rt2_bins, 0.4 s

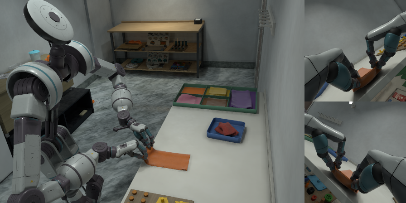R 462 -3 48, 59 27 -76, 71 26 65, 0, tips 20 48 154, 31 64 155, 5 61 154. L 472 95 50, 54 -37 -76, -66 38 -65, 0, tips 21 -46 155, 31 -63 155, 6 -62 154. Base. Camera 832 -1210 1024, -21 87 -45, 98 20 -7

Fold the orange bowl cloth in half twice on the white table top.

0 144 127 139 129 149 128 255 128 128 128 128 128 128 128 128 128 143 126 140 130 147 129 255 128 129 128 128 128 128 128 128 128 128 128 128
